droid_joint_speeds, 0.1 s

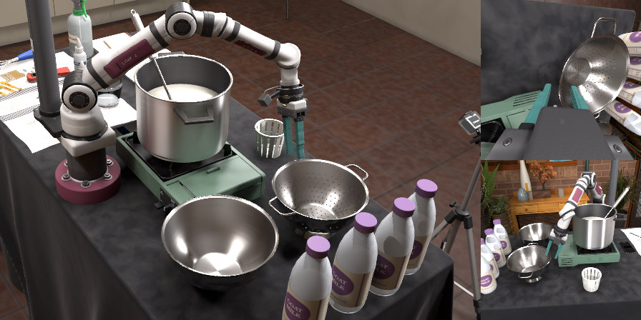R joints 29 47 69 -43 70 -27, 425 -333 150, -7 -36 -93, -16 -92 36, 40. Camera -521 -1207 1044, 53 61 -59, 79 -61 7

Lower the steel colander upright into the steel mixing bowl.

[0.06, 0.15, 0.05, 0.03, -0.25, 0.12, 0.50]
